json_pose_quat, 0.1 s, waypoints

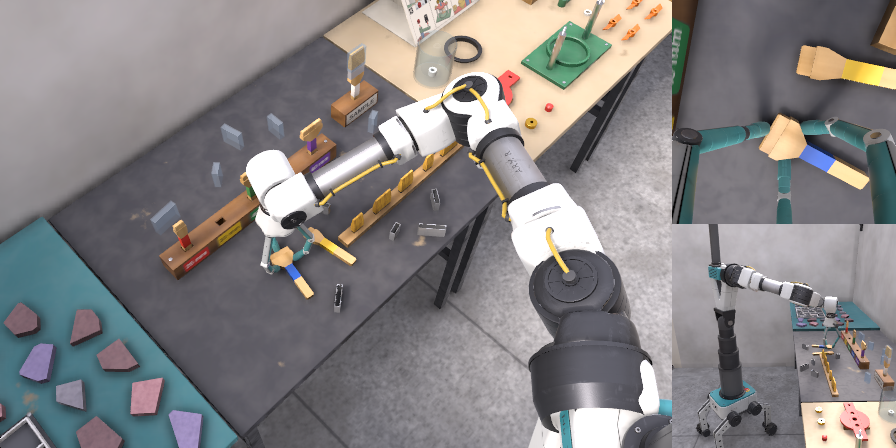R 482 -487 11, 0 0 -100, -63 77 0, 38, tips 0 -24 199, 23 14 199, -23 14 199. Base. Camera 307 160 1188, 5 -53 -84, -100 -10 0
{"arm": {"position": [0.482, -0.487, 0.011], "rotation": [0.002, -0.337, 0.941, -0.001], "gripper": 0.038, "thumb": [0.000, -0.024, 0.199], "index": [0.023, 0.014, 0.199], "middle": [-0.023, 0.014, 0.199]}, "base": [0.000, 0.000, 0.000]}

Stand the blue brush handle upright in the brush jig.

{"arm": {"position": [0.482, -0.487, 0.021], "rotation": [0.000, -0.341, 0.940, -0.005], "gripper": 0.023, "thumb": [0.000, -0.015, 0.197], "index": [0.010, 0.006, 0.195], "middle": [-0.009, 0.005, 0.195]}, "base": [0.000, 0.000, 0.001]}
